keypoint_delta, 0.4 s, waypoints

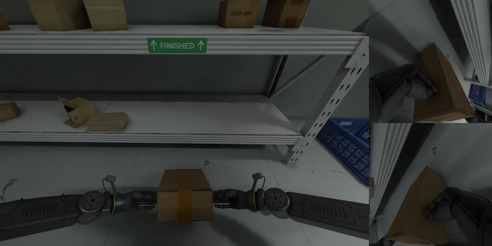R 104 527 267, -100 0 -1, 0 83 56, 0, tips 11 44 101, 17 38 104, 2 40 104, -10 42 102, -23 44 92. L -104 526 264, 100 1 3, 2 -83 -56, 0, tips 11 -42 101, 17 -39 104, 2 -40 104, -11 -42 102, -23 -44 92. Base. Head 0 37. Camera 717, 0 60 80, 100 0 0

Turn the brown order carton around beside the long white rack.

R492488506501499498500501495t506521487i499487493m503493496r500501500l500501500 L507488507500497498501499494t506478486i498515492m502506496r500499500l500500500 B500500500
